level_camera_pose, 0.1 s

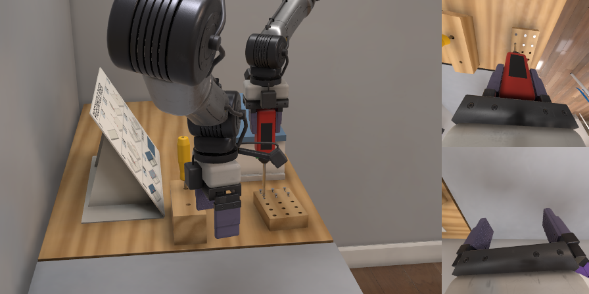R -12 480 950, 0 100 0, 31 0 -95, 94. L 94 484 1401, 0 100 1, 99 0 11, 42. Base. Camera 1477, 0 36 93, 100 1 0
R497620488500600500531500405094 L524621600500600501599500511042 B500500500

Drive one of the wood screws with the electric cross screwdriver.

R497620487500600500531500405094 L524620600500600501599500511032
